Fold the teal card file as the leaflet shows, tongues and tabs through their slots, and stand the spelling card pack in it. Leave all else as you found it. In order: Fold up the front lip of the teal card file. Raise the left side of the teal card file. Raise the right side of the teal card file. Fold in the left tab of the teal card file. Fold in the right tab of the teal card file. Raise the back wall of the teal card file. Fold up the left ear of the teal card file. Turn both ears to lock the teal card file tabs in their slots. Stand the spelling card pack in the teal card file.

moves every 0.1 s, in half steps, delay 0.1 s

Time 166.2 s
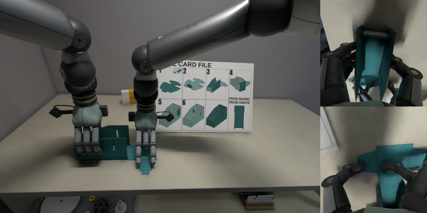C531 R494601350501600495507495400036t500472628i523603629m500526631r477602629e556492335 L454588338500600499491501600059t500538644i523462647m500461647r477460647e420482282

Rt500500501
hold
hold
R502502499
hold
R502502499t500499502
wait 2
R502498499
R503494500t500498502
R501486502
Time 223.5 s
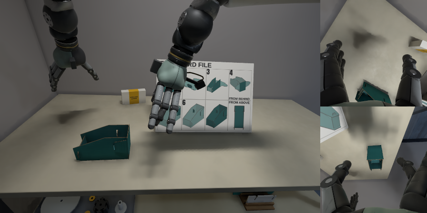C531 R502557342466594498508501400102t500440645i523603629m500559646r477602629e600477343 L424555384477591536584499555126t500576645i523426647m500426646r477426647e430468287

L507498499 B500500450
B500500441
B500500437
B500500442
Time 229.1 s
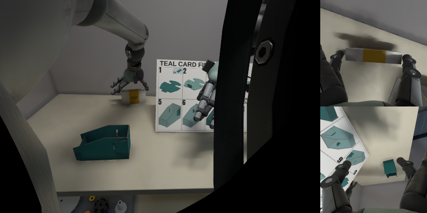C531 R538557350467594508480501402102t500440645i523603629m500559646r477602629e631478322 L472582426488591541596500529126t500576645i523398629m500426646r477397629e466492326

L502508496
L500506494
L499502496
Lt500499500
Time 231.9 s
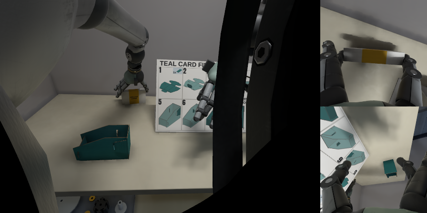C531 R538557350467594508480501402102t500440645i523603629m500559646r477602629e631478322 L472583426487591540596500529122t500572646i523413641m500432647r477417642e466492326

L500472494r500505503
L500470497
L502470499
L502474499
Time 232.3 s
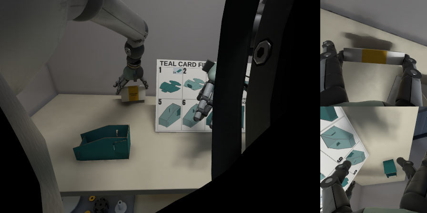C531 R538557349467594508480501402102t500440645i523603629m500559646r477602629e631478322 L471577426488591541596500529122t500572646i523413641m500432647r477421645e465489326

L503480497
L502484496
L502490496
hold
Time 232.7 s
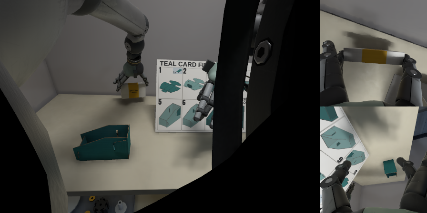C531 R538557350467594508480501402102t500440645i523603629m500559646r477602629e631478322 L472574426488591541596500529123t500573646i523413641m500432647r477421645e465487326

hold
hold
hold
L499488490
L498480486
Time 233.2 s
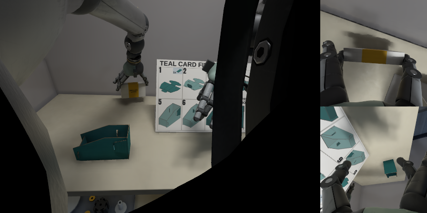C531 R538557350467594508480501402102t500440645i523603629m500559646r477602629e631478322 L471574426488591540596500529123t500573646i523413641m500432647r477421645e465487326

L495466481500500500500
L494458474
L493452467
L489454459500502500500
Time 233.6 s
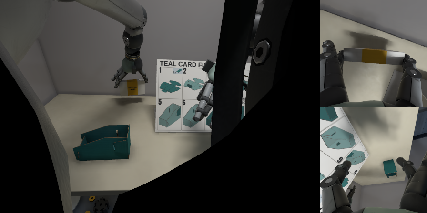C531 R538557350467594508480501402102t500440645i523603629m500559646r477602629e631478322 L470567422488591541596500529123t500573646i523413641m500432647r477421645e457480322

L487464451
L486478443500504500500
L485484439
L484482438499504498500
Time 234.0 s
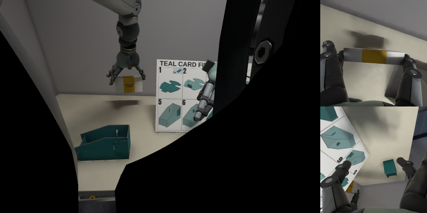C531 R538557350467594508480501402102t500440645i523603629m500559646r477602629e631478322 L467561411488590541596500527123t500573646i523413641m500432647r477421645e445474315

L488480439499506498500
L490482438498506501500
L491484437498504501500
L491484440500504500500
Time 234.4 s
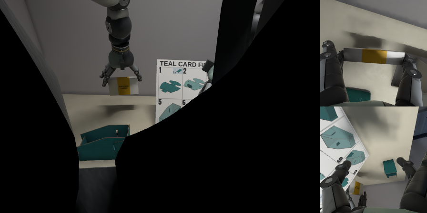C531 R538557350467594508480501402102t500440645i523603629m500559646r477602629e631478322 L464557398490591541597500523123t500573646i523413641m500432647r477421645e433471306

L491484440500504500500
L491486440500504500500
L495490439499504498500e472494466
L500496438497504500500
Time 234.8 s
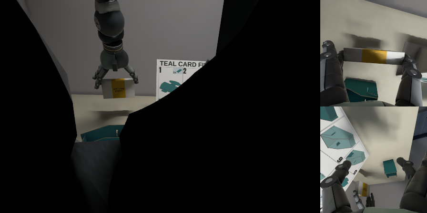C531 R538557350467594508480501402102t500440645i523603629m500559646r477602629e631478322 L462555385491590542598500521123t500572646i523413641m500432647r477421645e424470297

L500498438498504501500
L498498436500504500500
L496500433500504500500
L496498433500504500500
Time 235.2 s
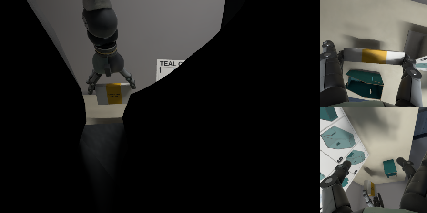C531 R538557350467594508480501402102t500440645i523603629m500559646r477602629e631478322 L462555373492591542598500518123t500572646i523413641m500432647r477421645e419471291

L497498434500506500500
L498496436
L500496438498504501500e479508466
L498498436497504500500
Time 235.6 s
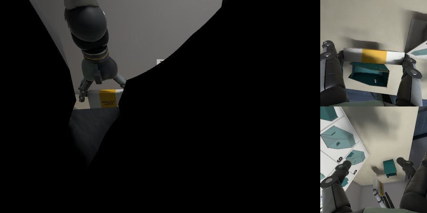C531 R538557349467594508480501402102t500440645i523603629m500559646r477602629e631478322 L461555360494590543599500515123t500572646i523413641m500432647r477421645e412474281

L498498436499504498500
L497498437500504500500
L495500441498504501500
L499500449498504501500
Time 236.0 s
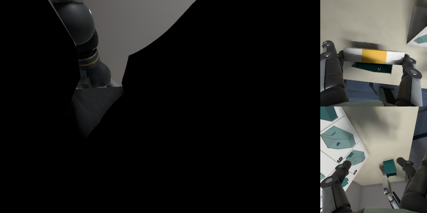C531 R538557350467594508480501402102t500440645i523603629m500559646r477602629e631478322 L460555346495591542599500511123t500572646i523413641m500432647r477421645e407478272

L501500460
L501500473500502500500
L501498486
Lt500486504m500528504r500499499
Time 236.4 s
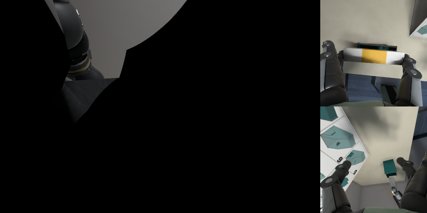C531 R538557350467594508480501402102t500440645i523603629m500559646r477602629e631478322 L459556337496591542600500509123t500572646i523413641m500432647r477421645e404482265

hold
hold
Lr500501500
hold
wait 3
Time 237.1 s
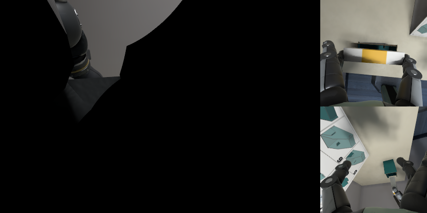C531 R538557350467594508480501402102t500440645i523603629m500559646r477602629e631478322 L459556337496591542600500509123t500573646i523413641m500432647r477422645e404482265

hold
L504498499
hold
L502496499
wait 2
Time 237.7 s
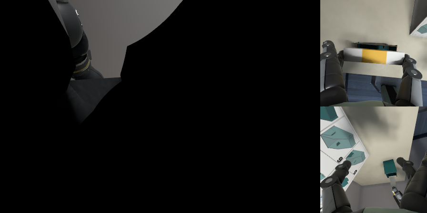C531 R538557350467594508480501402102t500440645i523603629m500559646r477602629e631478322 L459556337496591542600500509123t500573646i523413641m500432647r477422645e404482266

L502498496
L503502497e501494502
L502506499
L500508497
L502510496
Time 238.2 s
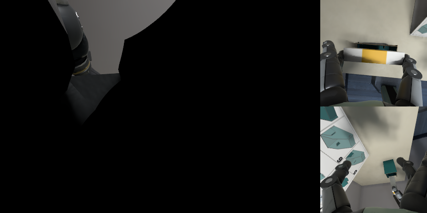C531 R538557350467594508480501402102t500440645i523603629m500559646r477602629e631478322 L459557338496591542600500509123t500573646i523413641m500432647r477422645e404482266

L502510496
L502508499
L502508499
L502508499
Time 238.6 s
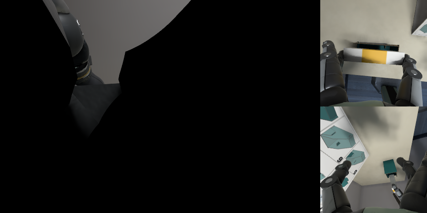C531 R538557350467594508480501402102t500440645i523603629m500559646r477602629e631478322 L459560337496591542600500509123t500573646i523413641m500432647r477422645e404483266

L502508499
L503506497
L503506497
L503506497
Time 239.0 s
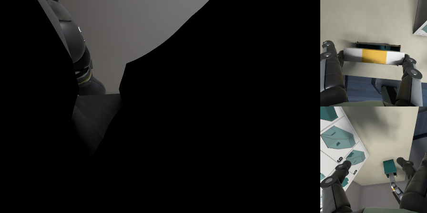C531 R538557350467594508480501402102t500440645i523603629m500559646r477602629e631478322 L459562337496591542600500509123t500573646i523413641m500432647r477422645e404483266

L503508497
L502508496
L502506496
L502506496
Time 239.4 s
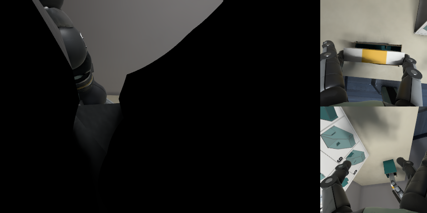C531 R538557350467594508480501402102t500440645i523603629m500559646r477602629e631478322 L459564337496591542600500509123t500573646i523413641m500432647r477422645e404484267

L503508497
L502508499
L502508499
L503508497
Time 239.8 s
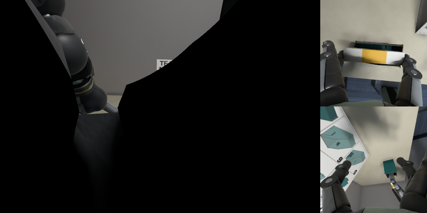C531 R538557350467594508480501402102t500440645i523603629m500559646r477602629e631478322 L459567337496591542600500509123t500573646i523413641m500432647r477422645e404485267

L503508497
L503508497m500529504
L502508499
L502506499
